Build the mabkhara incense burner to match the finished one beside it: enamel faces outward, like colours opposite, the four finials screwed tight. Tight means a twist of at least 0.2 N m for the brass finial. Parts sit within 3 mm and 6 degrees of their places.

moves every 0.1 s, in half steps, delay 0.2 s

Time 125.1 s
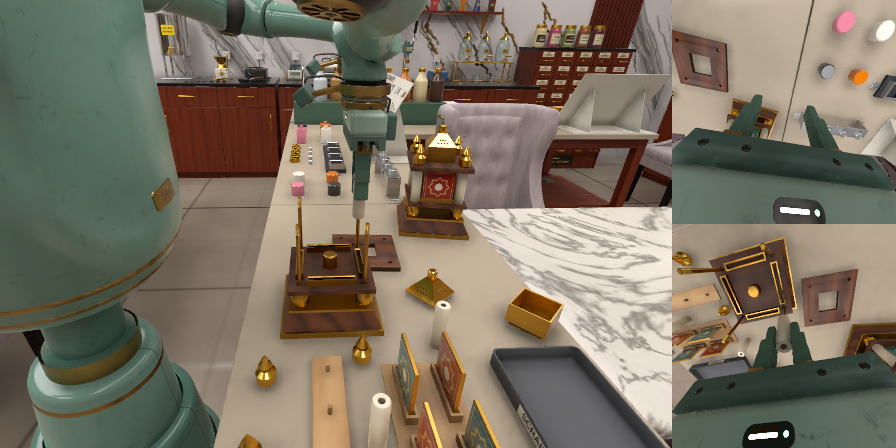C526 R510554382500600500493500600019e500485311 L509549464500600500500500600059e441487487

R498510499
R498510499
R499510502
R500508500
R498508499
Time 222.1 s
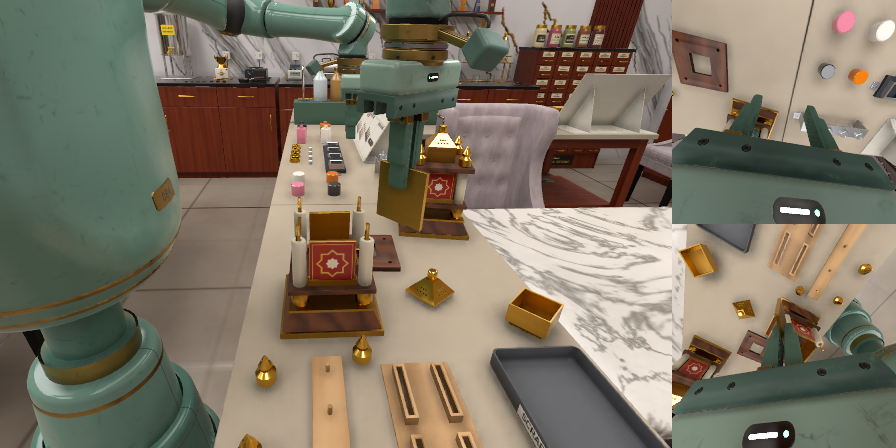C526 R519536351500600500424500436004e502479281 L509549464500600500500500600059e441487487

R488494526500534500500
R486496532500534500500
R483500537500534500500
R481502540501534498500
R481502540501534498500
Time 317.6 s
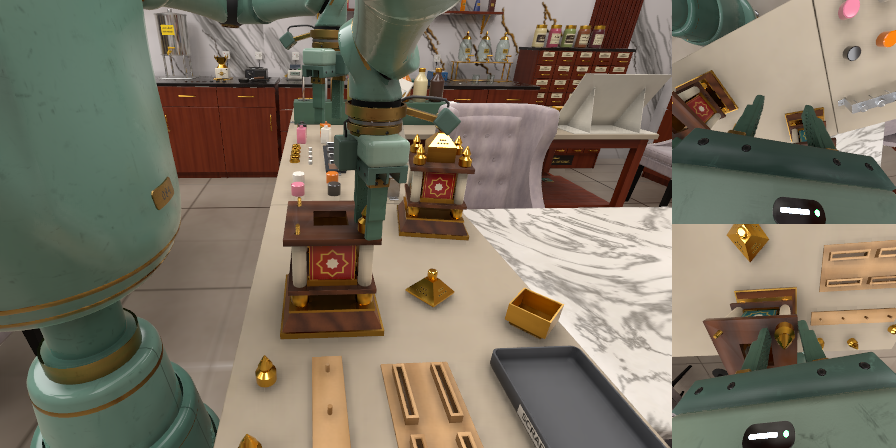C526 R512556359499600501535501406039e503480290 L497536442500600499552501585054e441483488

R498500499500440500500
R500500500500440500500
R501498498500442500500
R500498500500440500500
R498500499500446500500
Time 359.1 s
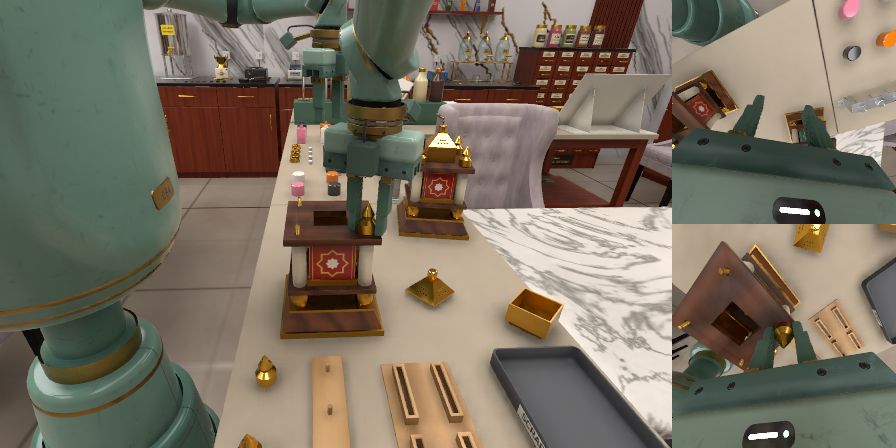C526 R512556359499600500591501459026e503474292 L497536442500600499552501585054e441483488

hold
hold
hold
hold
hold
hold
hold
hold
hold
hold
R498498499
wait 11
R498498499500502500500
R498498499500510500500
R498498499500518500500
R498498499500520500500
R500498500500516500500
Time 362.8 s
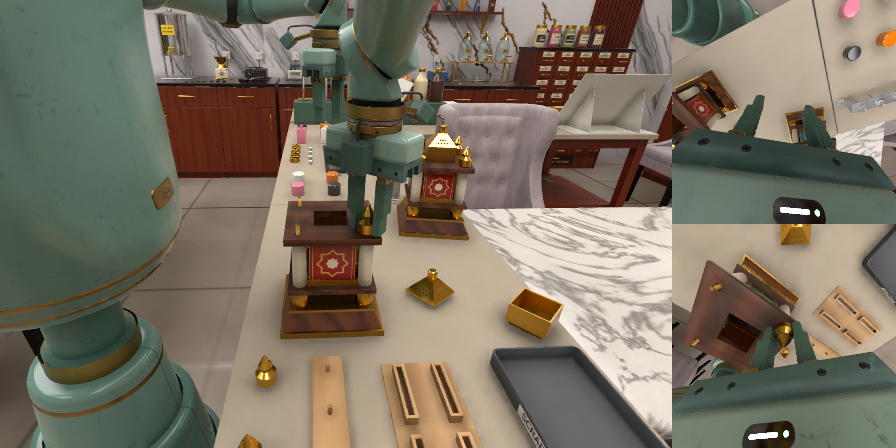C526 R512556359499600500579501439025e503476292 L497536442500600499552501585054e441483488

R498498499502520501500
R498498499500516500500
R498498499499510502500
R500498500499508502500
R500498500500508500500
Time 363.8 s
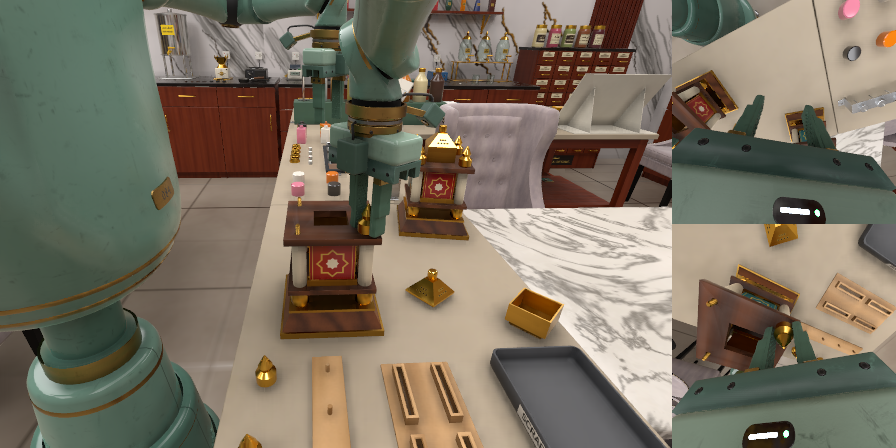C526 R512556359499600500564501424025e503477291 L497536442500600499552501585054e441483488

R500498500500508500500
R500498500500508500500
R500498500500508500500
R500498500500508500500
R500498500500508500500
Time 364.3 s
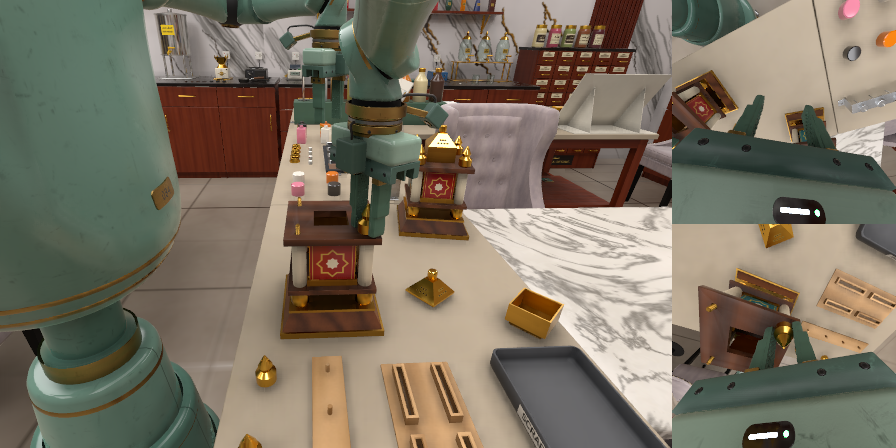C526 R512556359499600500559501420025e503477291 L497536442500600499552501585054e441483488

R500498500500508500500
R500498500500510500500
R500498500500510500500
R500498500500510500500
R500498500500514500500
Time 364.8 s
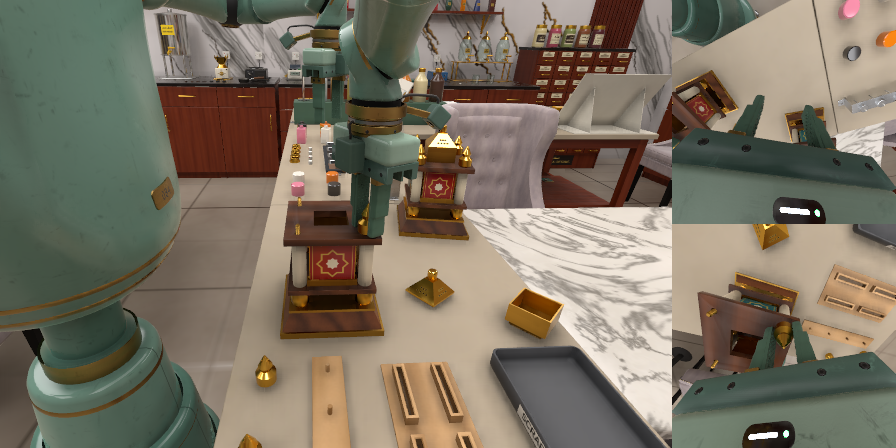C526 R512556359499600500553501415025e503477291 L497536442500600499552501585054e441483488

R500500500500520500500
R500500500502522501500
R498498499502522501500
R498500499500522500500
R498500499500524500500
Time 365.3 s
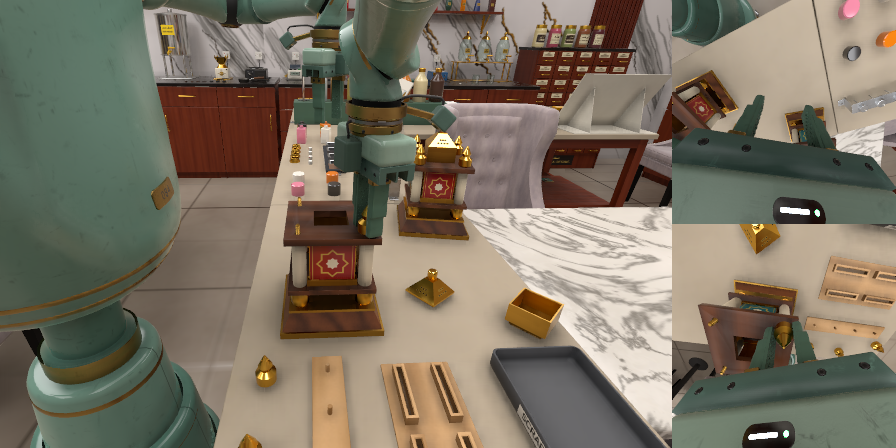C526 R512556359499600501539501408025e503479290 L497536442500600499552501586054e441483488

R498500499500522500500
R500500500500522500500
R498500499500520500500
R498500499500512500500
hold
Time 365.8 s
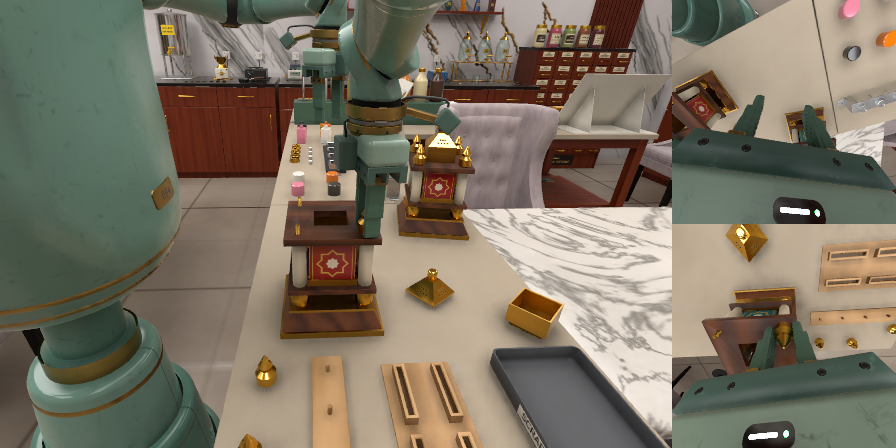C526 R512556359499600501520501402025e503480290 L497536442500600499552501585054e441483488

hold
R498500499500500500515
hold
hold
R500498500
hold
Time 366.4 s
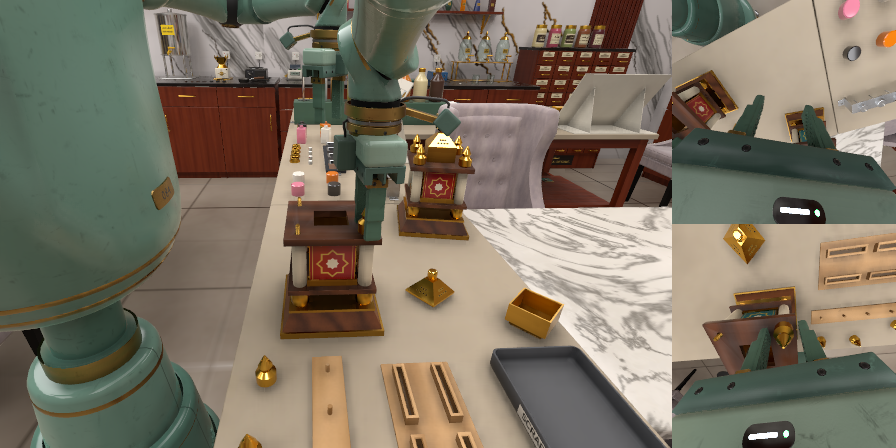C526 R512556359499600501519501402040e503480290 L497536442500600499552501585054e441483488

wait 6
R498500499500494500500
R500500500500472500500
R500498500500450500500
R500498500501440498500
R499498502501438498500
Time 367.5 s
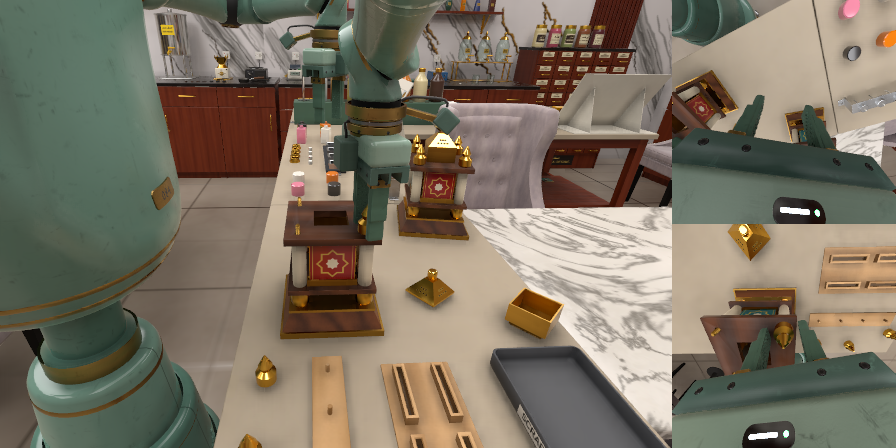C526 R512556359499600500538501408040e503478291 L497536442500600499552501585054e441483488

R497500501500440500500
R500500500500448500500
R501498498500470500500
hold
hold
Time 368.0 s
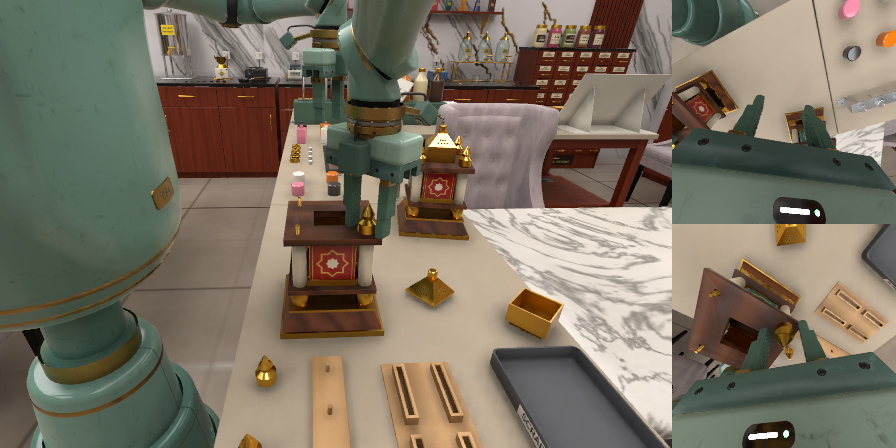C526 R512556359499600500577501436040e503476292 L497536442500600499552501585054e441483488

hold
R498500499500500500500
hold
hold
R500498500500500500460
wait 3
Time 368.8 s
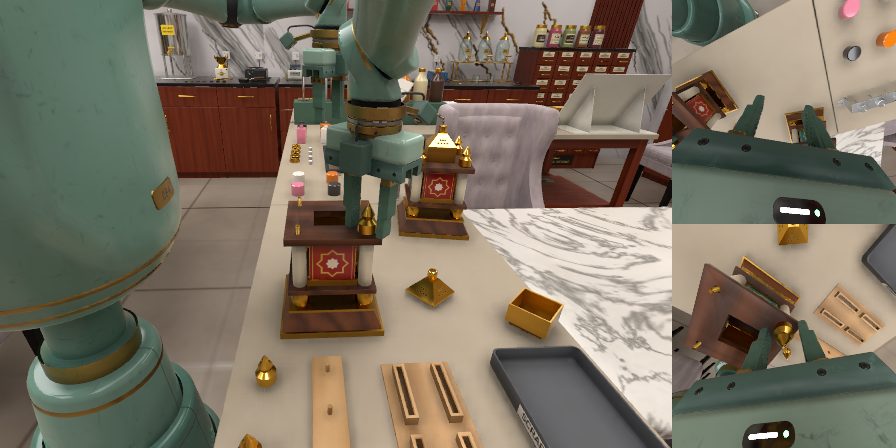C526 R512556359499600500577501437025e503476291 L497536442500600499552501585054e441483488

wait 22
R500500500500502500500
R500500500500510500500
R500500500500518500500
R498500499500522500500
R498500499500516500500
R498500499500510500500
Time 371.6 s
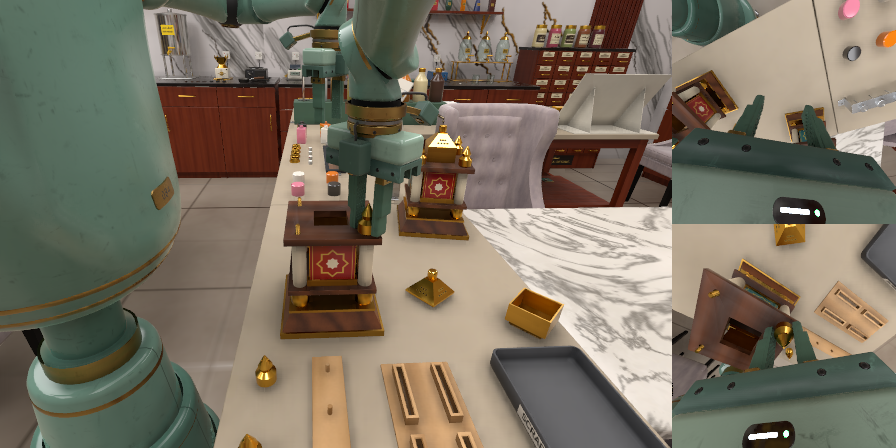C526 R512556359499600500572501430025e503476291 L497536442500600499552501586054e441483488

R498500499500508500500
R498500499500508500500
R498500499500508500500
R498500499500508500500
R498500499500510500500
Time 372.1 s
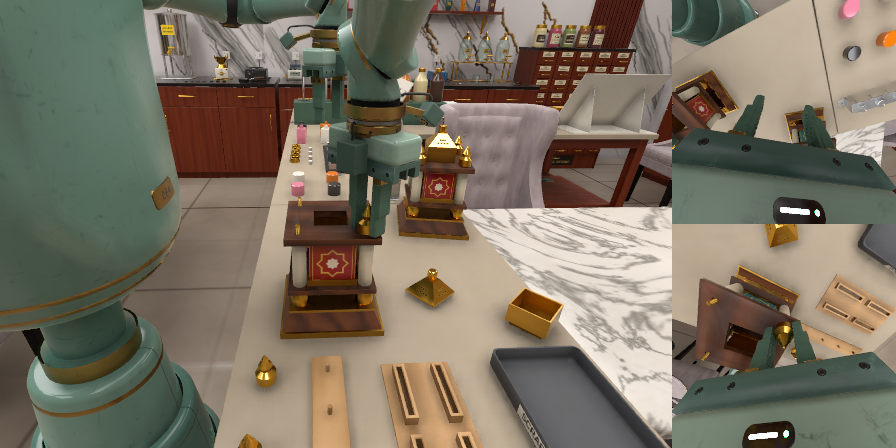C526 R512556359500600500566500424025e503476291 L497536442500600499552501585054e441483488

R498500499500510500500
R500500500500508500500
R500498500500508500500
R500498500500508500500
R500498500502508501500
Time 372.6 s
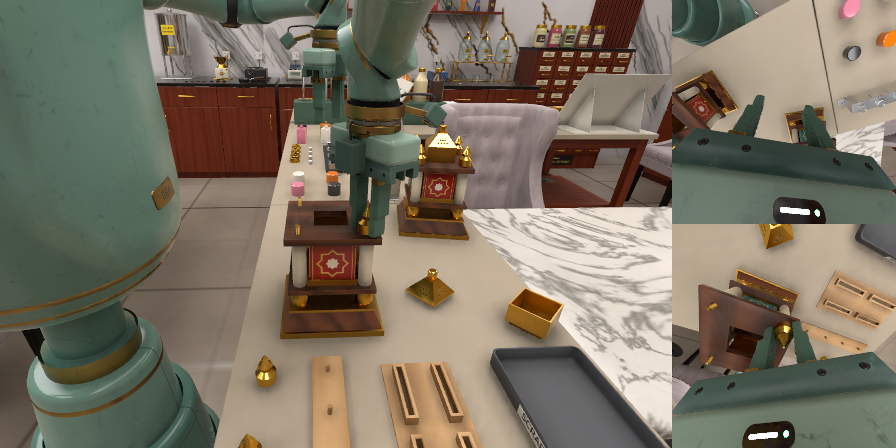C526 R512556359500600500560500420025e503477291 L497536442500600499552501585054e441483488

R498498499502510501500
R498500499500510500500
R498500499500508500500
R498500499500508500500
R498500499500510500500
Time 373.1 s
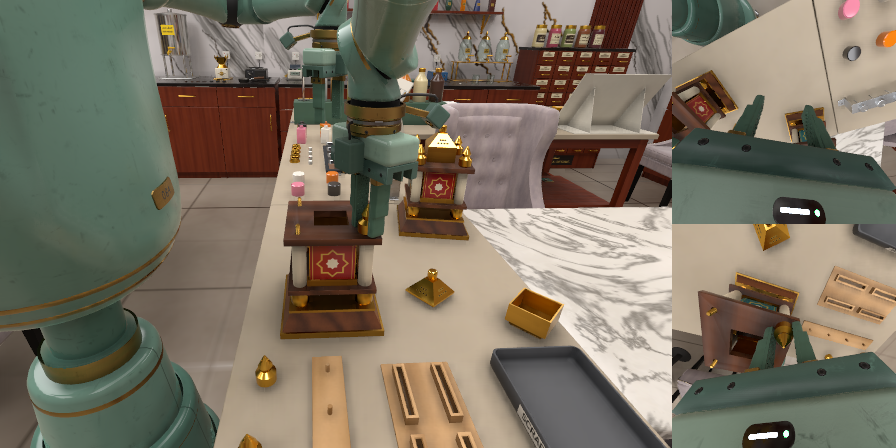C526 R512556359500600501555501416025e503477291 L497536442500600499552501585054e441483488

R498500499499510502500
R498500499499516502500
R497500501500520500500
R500500500500522500500
R500498500500522500500
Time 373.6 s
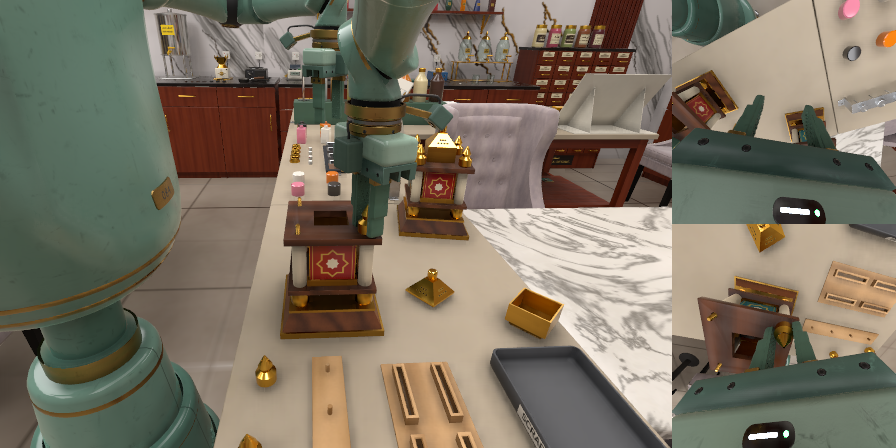C526 R512556359500600500546501411025e503478291 L497536442500600499552501585054e441483488

R500498500500524500500
R500498500500524500500
R498498499500522500500
R497498501500522500500
R500500500500496500500
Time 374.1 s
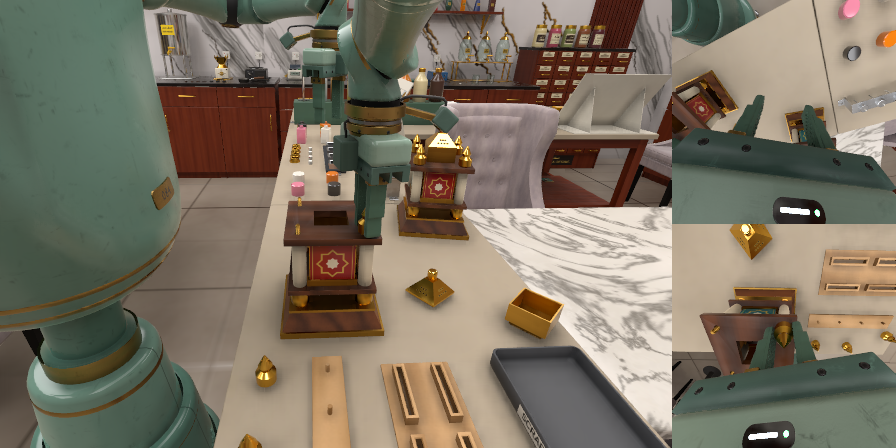C526 R512556359500600500527501404025e503479290 L497536442500600499552501585054e441483488

hold
hold
hold
hold
R498500499500498500515
hold
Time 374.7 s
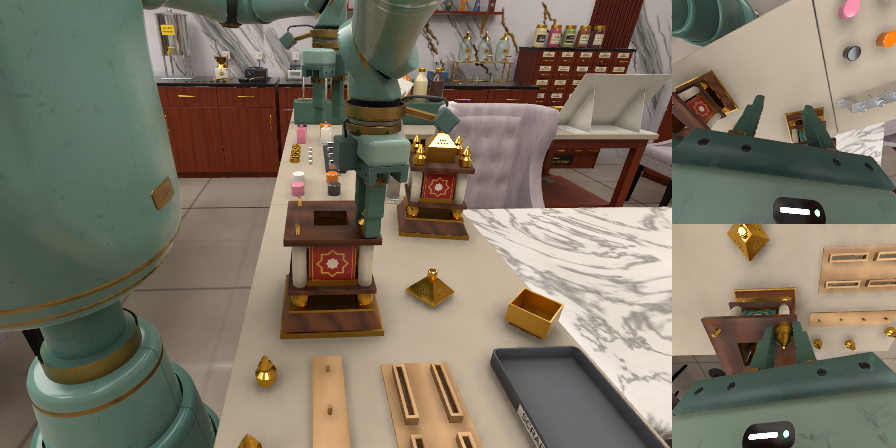C526 R512556359500600500526501403025e503479290 L497536442500600499552501585054e441483488

hold
R500498500
hold
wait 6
R498492499
R498480499500500500506
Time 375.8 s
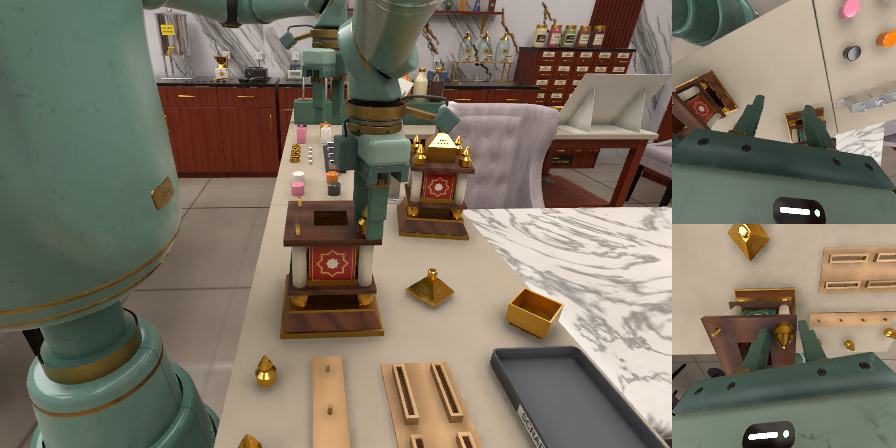C526 R512556359500600500527501404040e503479290 L497536442500600499552501585054e441483488

R497464501
R496452499
R489450488
R480454475
R465476455500502500500
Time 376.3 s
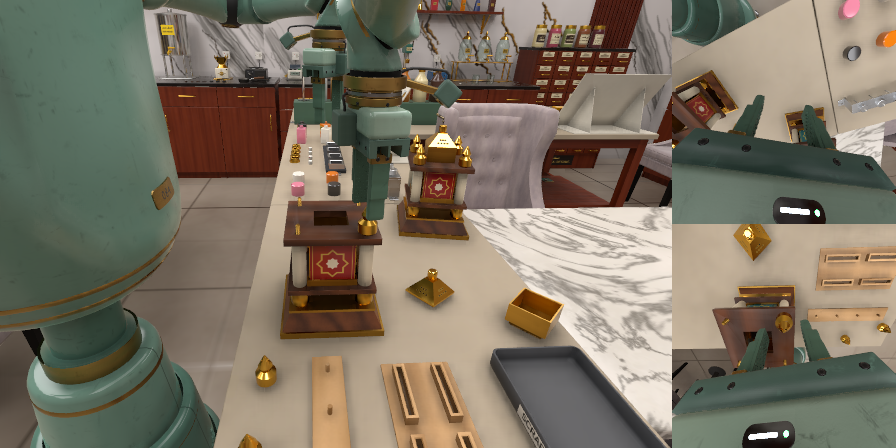C526 R510546358500600500527501404046e503473288 L497536442500600499552501585054e441483488

R448500440500502500503
R446510433500502500500
R445512431497502501495
R442518438497502501500
R445528449499502502500
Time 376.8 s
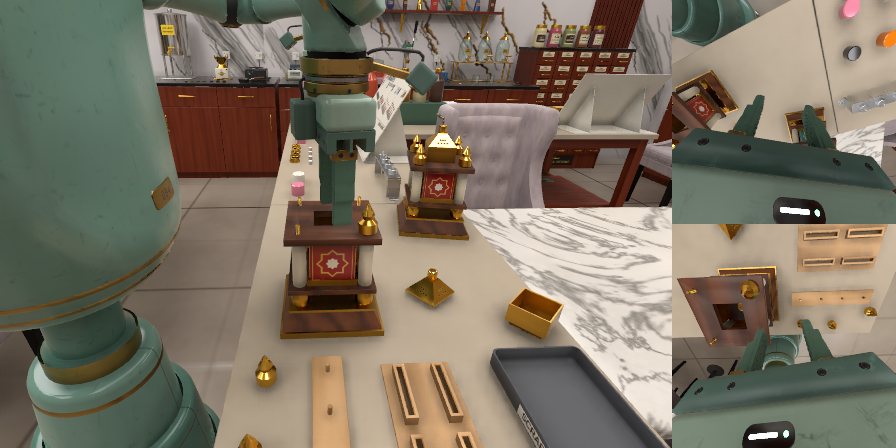C526 R498544342501600501525500403044e500471272 L497536442500600499552501585054e441483488

R453550467
R463570480
R467576488
R466580490
R469578489
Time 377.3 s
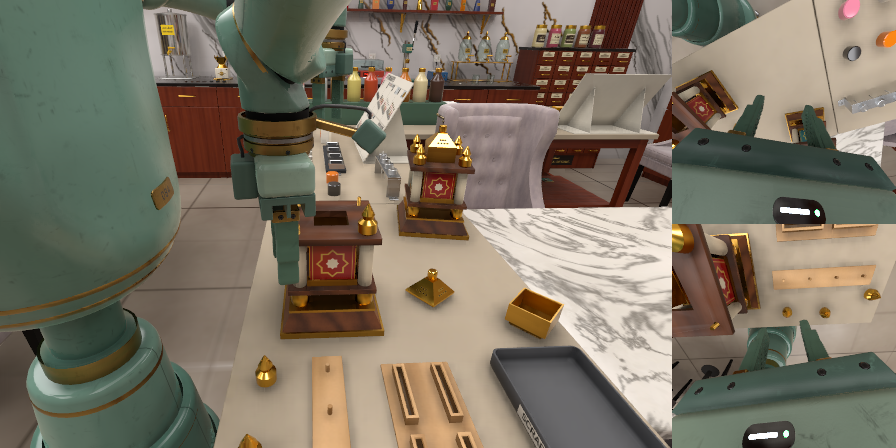C526 R486560334500600500524500403044e498481267 L497536442500600499552501586054e441483488

R474578492
R485578497
R493578500
R496566499
R498554499e493530510
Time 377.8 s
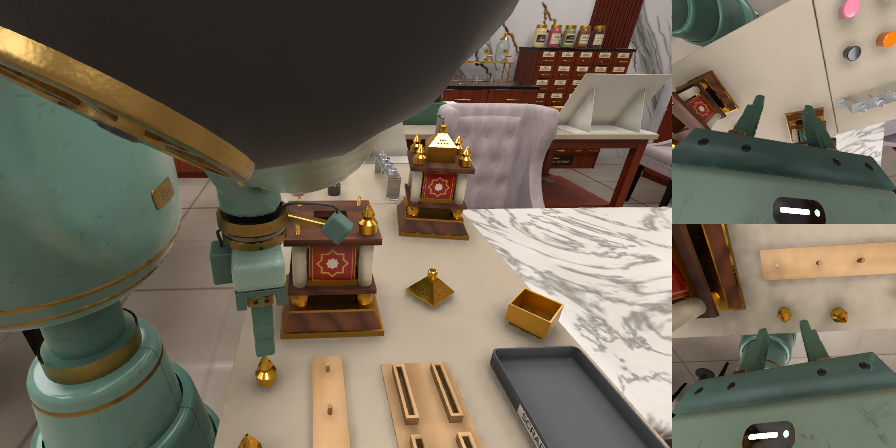C526 R480582332499600500524500403044e496496269 L497536442500600499552501585054e441483488

R501536498
R501518498
R500506500
hold
hold
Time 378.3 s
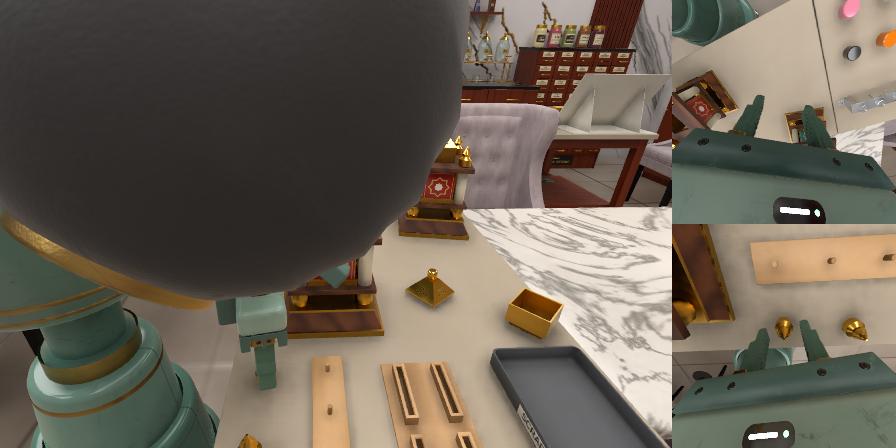C526 R480591332500600500524500403044e495501270 L497536442500600499552501585054e441483488

R498506499
R497514498
R497516498
R497512501
R497508501
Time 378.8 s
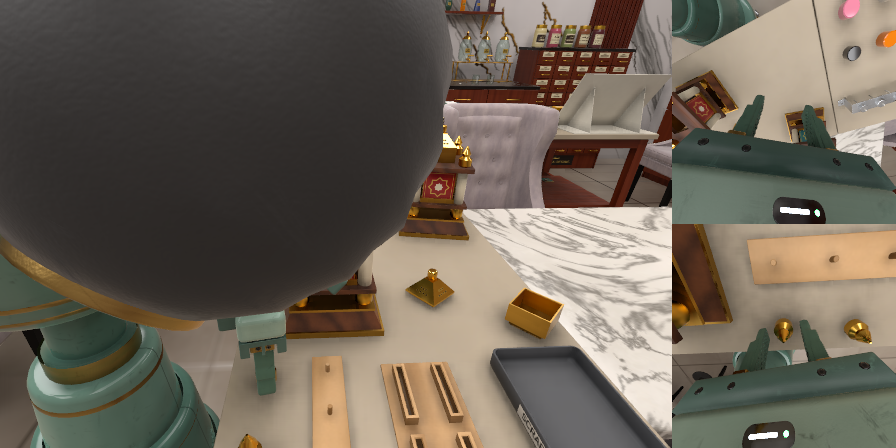C526 R480593332500600500524500403044e494503270 L497536442500600499552501585054e441483488

R498506499
hold
R500500500
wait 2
R500498500500500500475
hold
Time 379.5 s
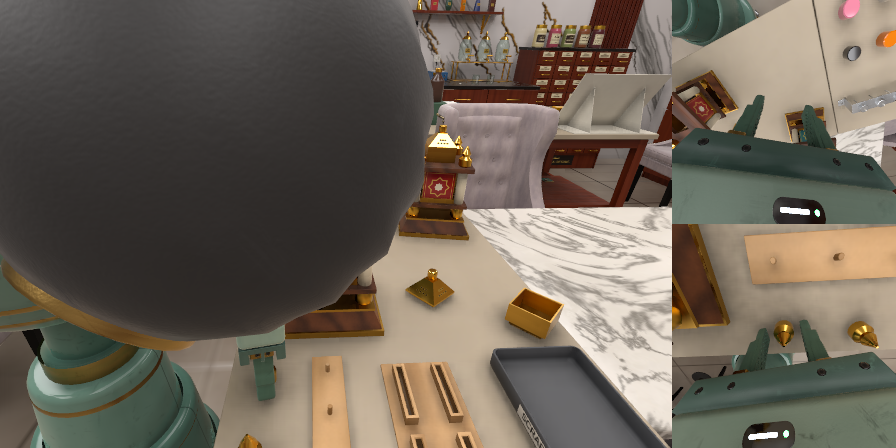C526 R480595332500600500524500403044e494504271 L497536442500600499552501585054e441483488

hold
hold
R498500499
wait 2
R500490500
R498476499
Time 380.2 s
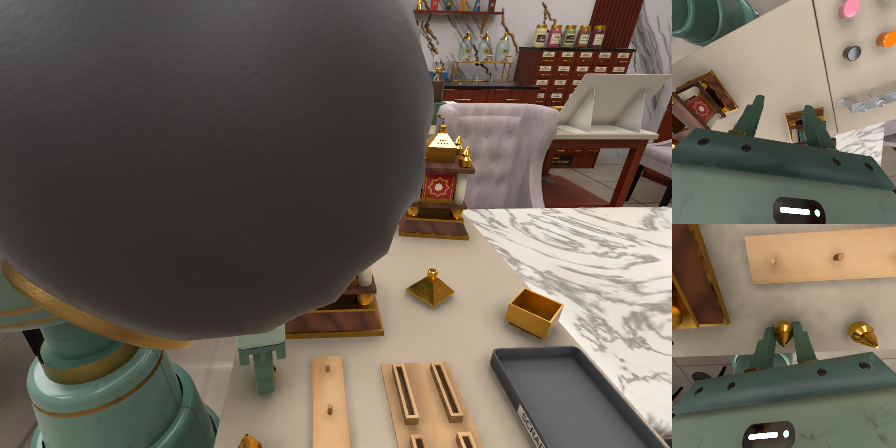C526 R480595332500600500524500403025e494504271 L497536442500600499552501585054e441483488

R498458499
R497442501
R500426500
R500414500
R500412500e513440494
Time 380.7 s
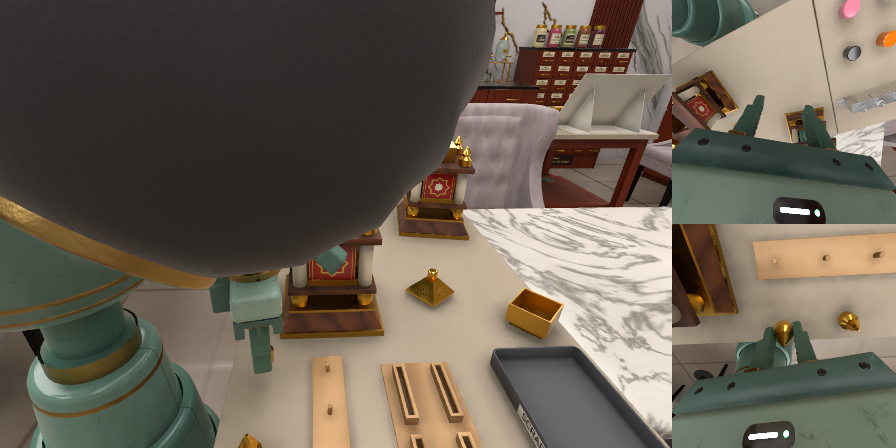C526 R479581332500600500524500403025e496496268 L497536442500600499552501585054e441483488

R501410498
R502420501500496500500
R502432504500492500500
R503448509497480501500
R506462516499470502500
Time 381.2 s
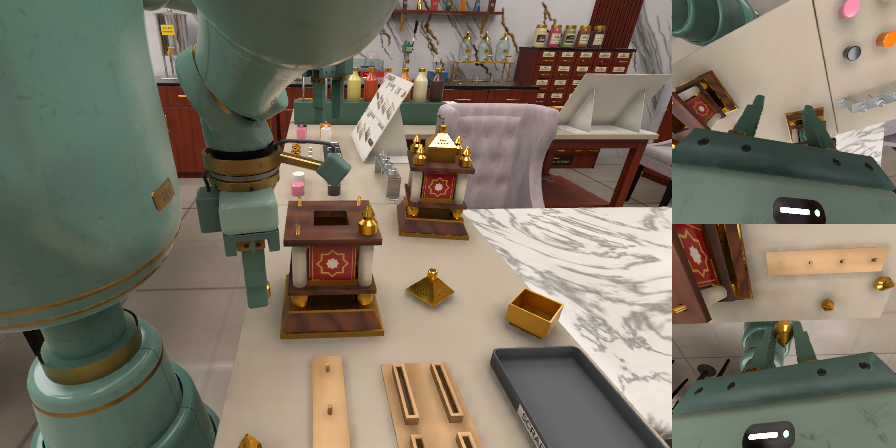C526 R480559332500600501527500404025e498481266 L497536442500600499552501586054e441483488

R508472520500466500500
R508476520500466500500
R505474518500468500500
R505472518501466498500
R505472518500466500500
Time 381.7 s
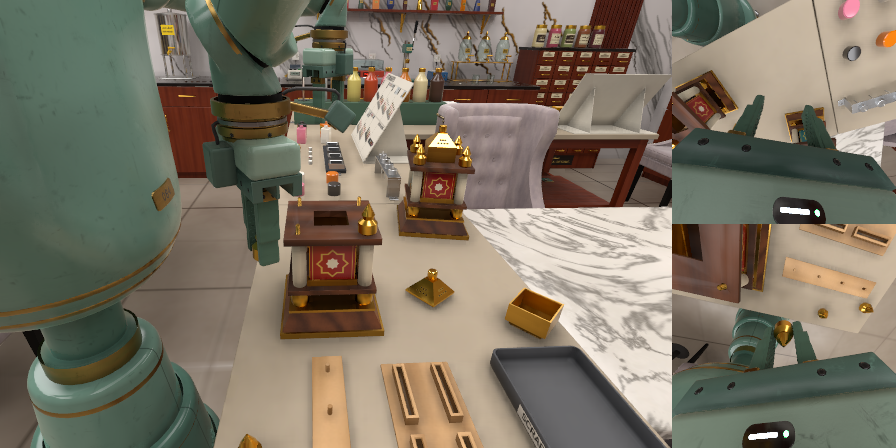C526 R482551337500600500555500417025e500473271 L497536442500600499552501586054e441483488

R507470519500468500500
R506472520500466500500
R504476519500466500500
R502484518500466500500
R502492518500466500500
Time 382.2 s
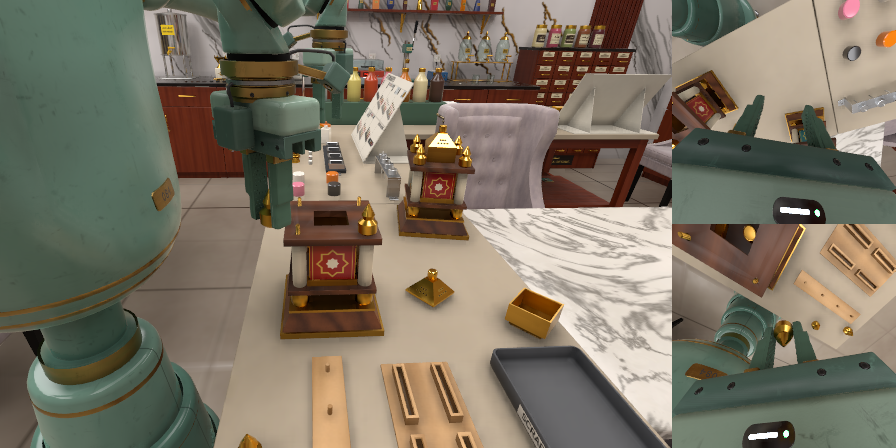C526 R483543342500600500579499439025e501465276 L497536442500600499552501585054e441483488

R502498518502466501500
R502500518502466501500
R501498517500468500500
R502498518500468500500
R502500518500466500500
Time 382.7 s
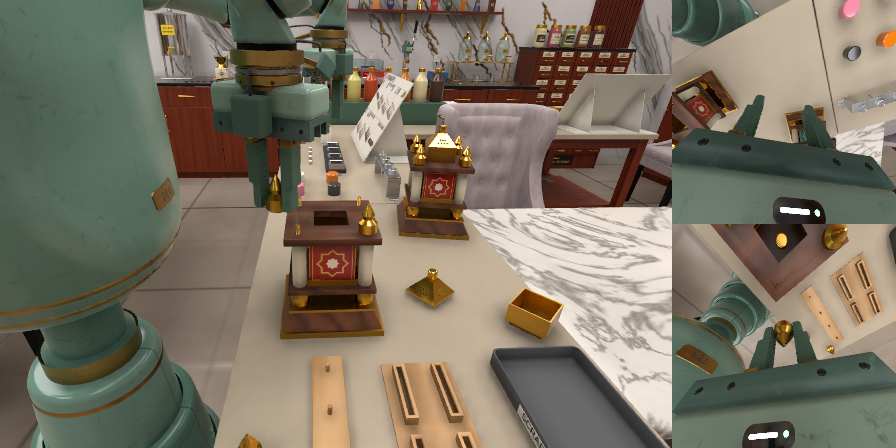C526 R484542348500600500595500468025e501463282 L497536442500600499552501585054e441483488

R502500518500466500500
R503500517501466498500
R503500517501466498500
R502500518500468500500
R501500517500468500500
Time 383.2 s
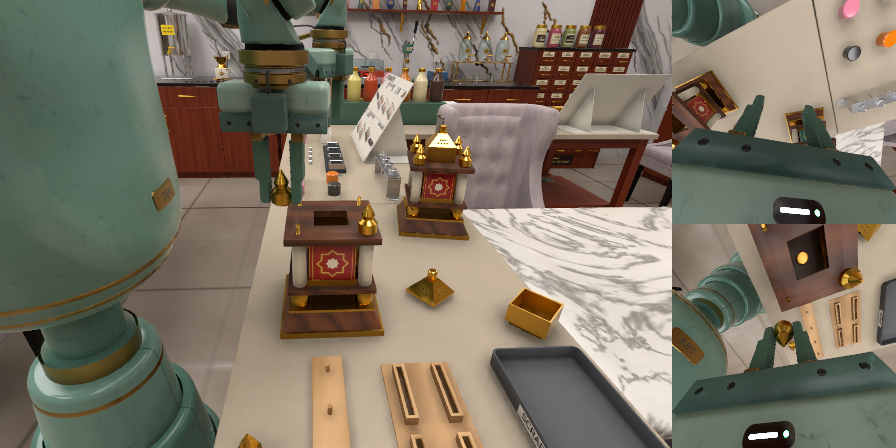C526 R485543353500600500600500501025e502461287 L497536442500600499552501585054e441483488

R501498517500466500500
R501498517500466500500
R501498517500466500500
R501496517500466500500
R500498519500468500500
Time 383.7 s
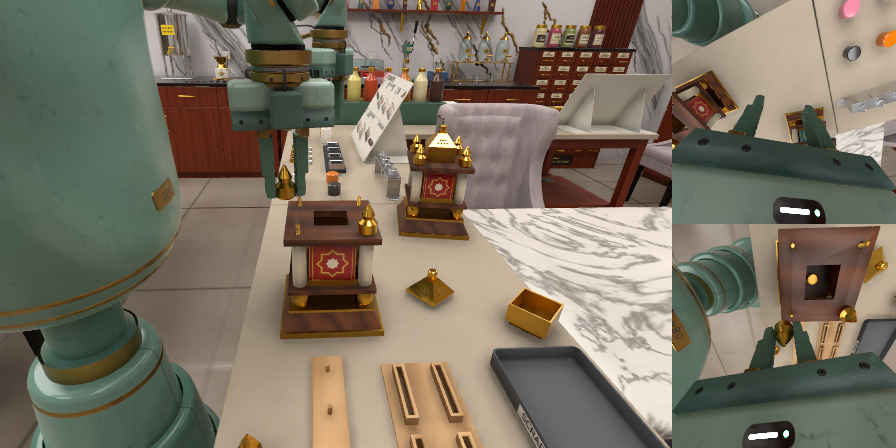C526 R485543358500600500594500533025e502460293 L497536442500600499552501585054e441483488

R501500520500468500500
R502500518500466500500
R502500518502466501500
R501500517502466501500
R501500517500468500500
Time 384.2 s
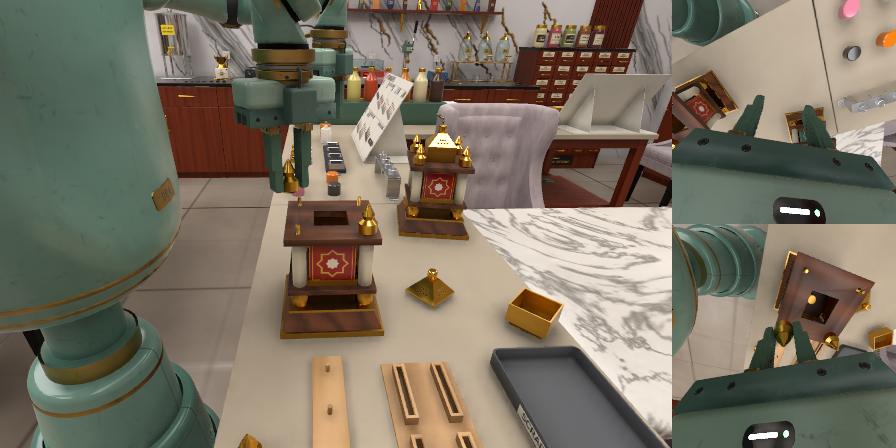C526 R486543363500600500578500562025e501458299 L497536442500600499552501585054e441483488

R500500519500466500500
R501500520500466500500
R501500520501468498500
R500498519501466498500
R501498517500466500500
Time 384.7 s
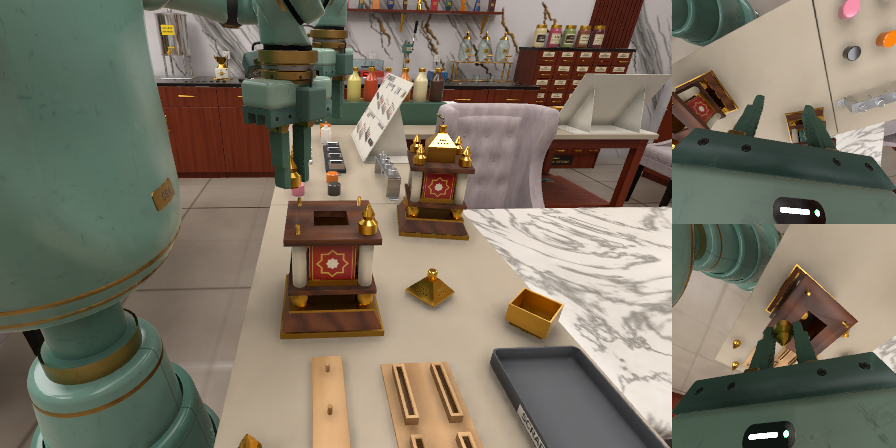C526 R486543369500600500554500584025e501458304 L497536442500600499552501585054e441483488

R501498517500466500500
R502498518500466500500
R503500521500466500500
R502500523500468500500
R501502524500468500500
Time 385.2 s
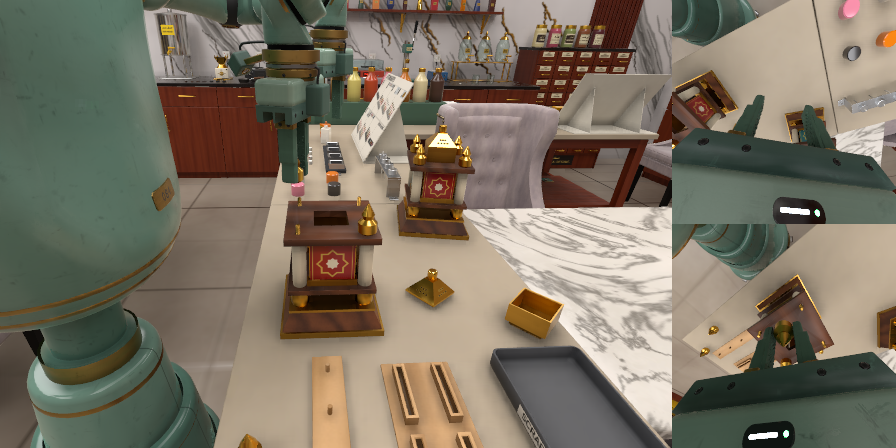C526 R487543374500600500524500597025e500457310 L497536442500600499552501585054e441483488

R501502524500466500500
R503506521500468500500
R503518514501478498500
R502528508503488499500
R499526504
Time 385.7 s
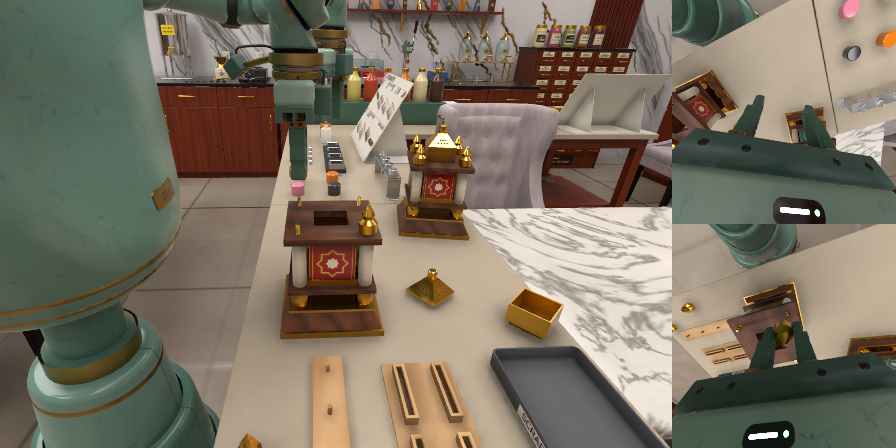C526 R488546380500600500495500600025e498459316 L497536442500600499552501585054e441483488

R497518501500500500500
R498508499
R500502500
hold
hold
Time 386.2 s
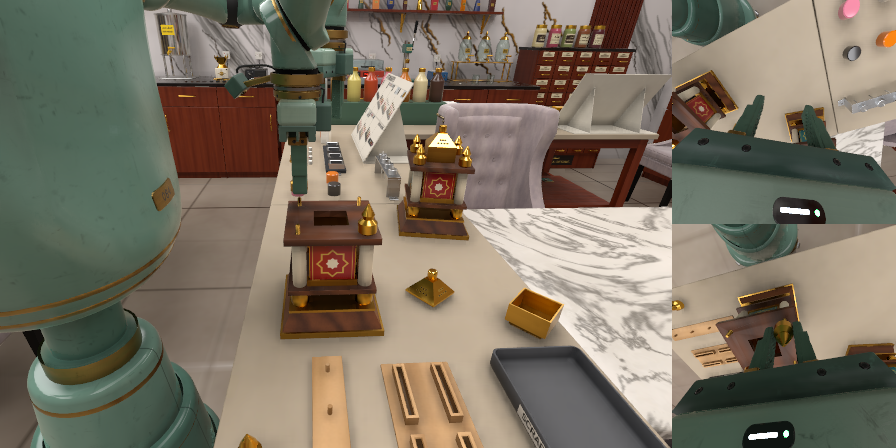C526 R488550380500600500493500600025e499462317 L497536442500600499552501585054e441483488

hold
R497500501
R499504502
R499506502
R499506502
R499508502
R500510500
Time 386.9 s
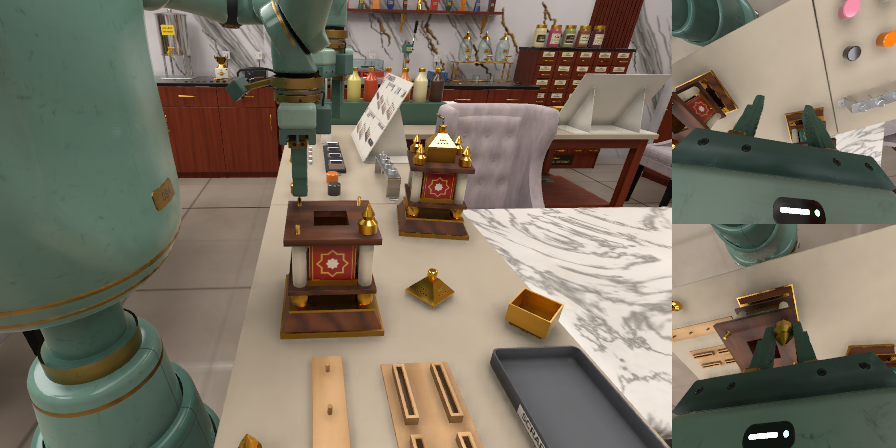C526 R488551381500600500493500600025e499463317 L497536442500600499552501585054e441483488

R500510500
R498510499
R500498500
hold
R500494500
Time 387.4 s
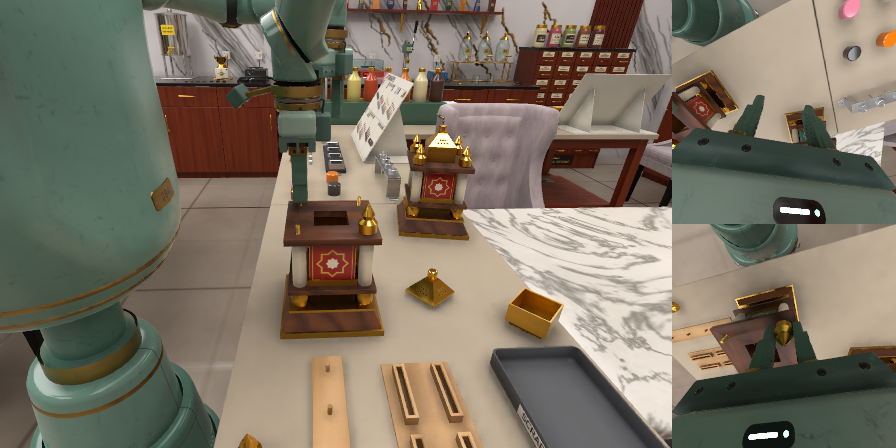C526 R488553381500600500493500600025e499464318 L497536442500600499552501585054e441483488

hold
hold
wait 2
R497498501
R496500499
R497502498
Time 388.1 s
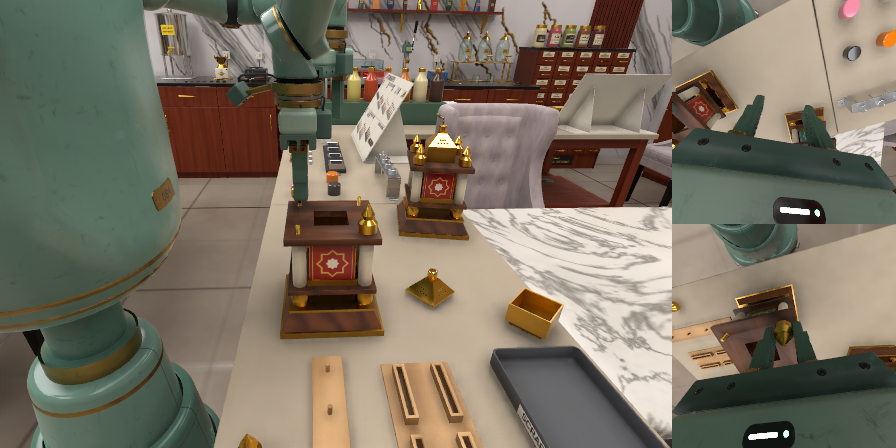C526 R488553381500600500494500600025e499464318 L497536442500600499552501585054e441483488

R497504498
R498506499
R497506501
R497504501
R497504501
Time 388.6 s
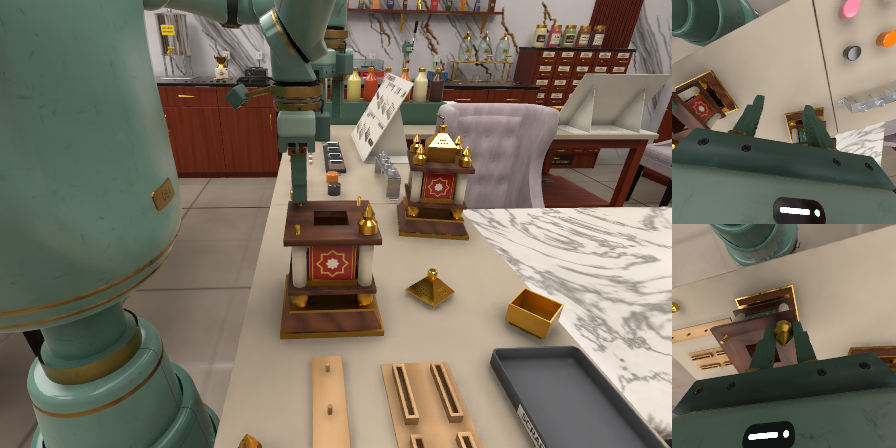C526 R487554381500600500493500600025e499465318 L497536442500600499552501585054e441483488

R497504501
R498498499
hold
hold
hold
hold
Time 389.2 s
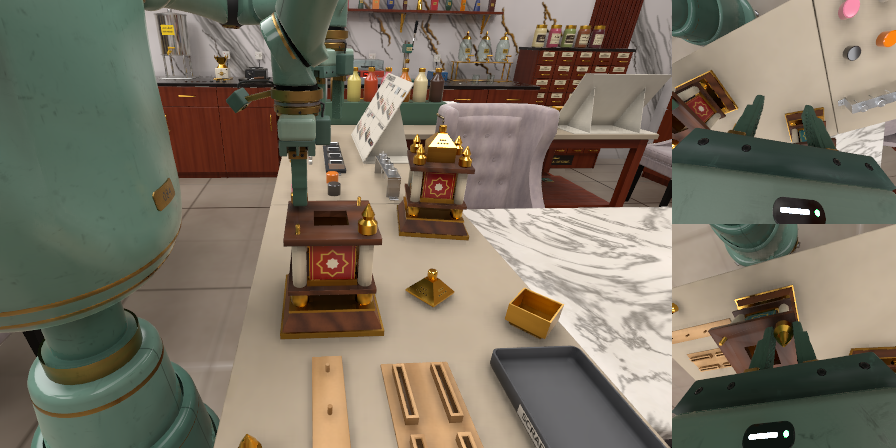C526 R487555381500600500493500600025e499465318 L497536442500600499552501585054e441483488

hold
R498500499500500500515
R498500499500500500508
hold
R500502500
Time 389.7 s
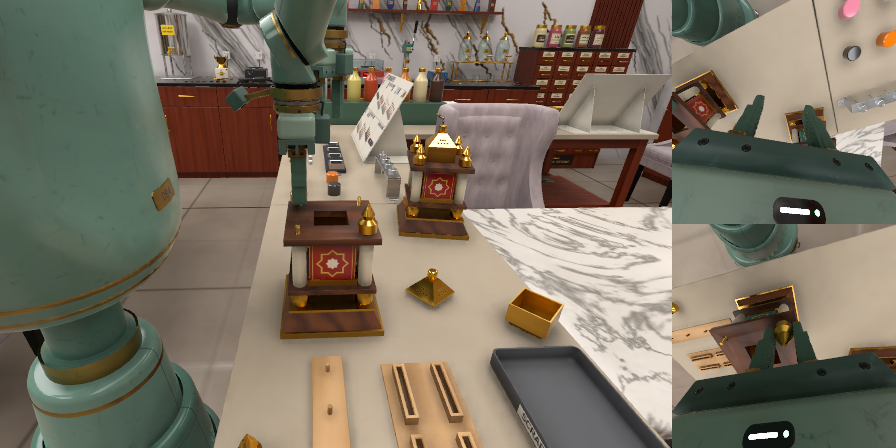C526 R487554381500600500493500600039e499465318 L497536442500600499552501586054e441483488

R499504502
hold
hold
R501500498
R501500496
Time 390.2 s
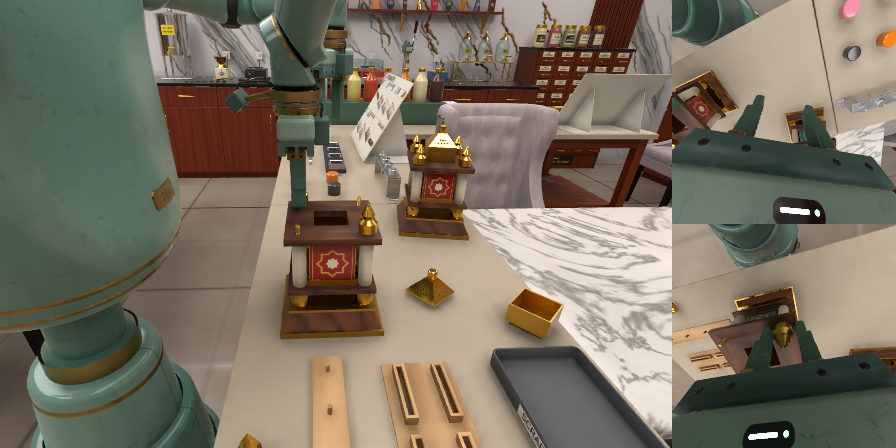C526 R487555381500600500493500600033e499465318 L497536442500600499552501585054e441483488

hold
hold
hold
R500500500500500500497
hold
R498498499500500500497
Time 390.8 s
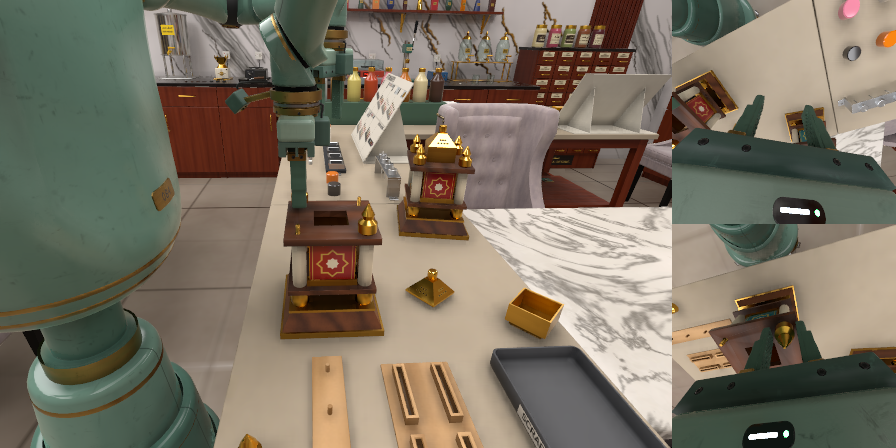C526 R487555381500600500493500600030e499465318 L497536442500600499552501585054e441483488

hold
R500500500500500500497
R500500500
R500500500500500500497
hold
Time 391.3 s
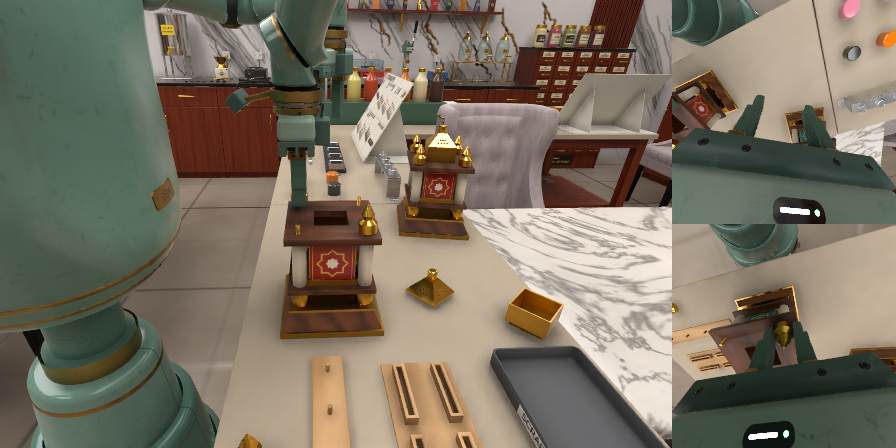C526 R487555381500600500493500600026e499465318 L497536442500600499552501585054e441483488

R498500499500500500497
R498500499500500500497
R500500500500500500497
R500500500500500500497
R498500499500500500497
R498500499500500500497
R500500500500500500497
R500500500500500500497
R500500500500500500497
R498500499500500500497
R498500499500500500497
R500500500500500500497
R500500500500500500497
R500500500500500500497
R498500499500500500497
R498500499500500500497
R500500500500500500497
R500500500500500500497
R498500499500506500497
R498500499500518500497
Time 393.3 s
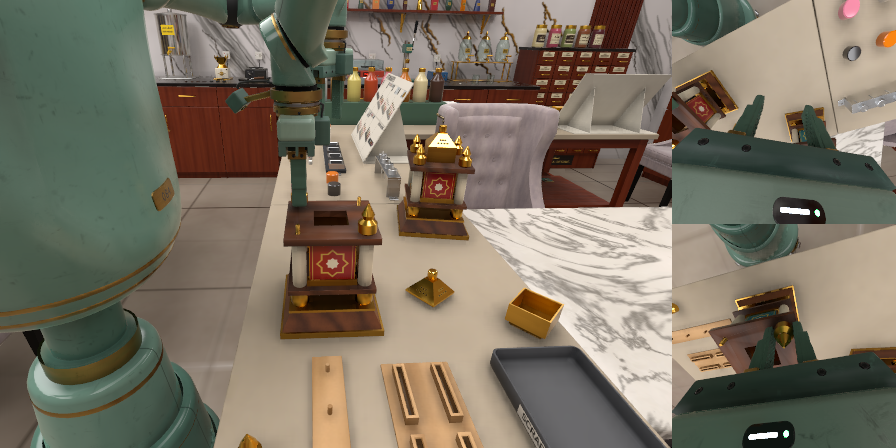C526 R487555381500600500493500600026e499465318 L497536442500600499552501585054e441483488

R500500500500528500497
R501500498500530500497
R501500498500530500497
R498500499500530500497
R498500499500530500500
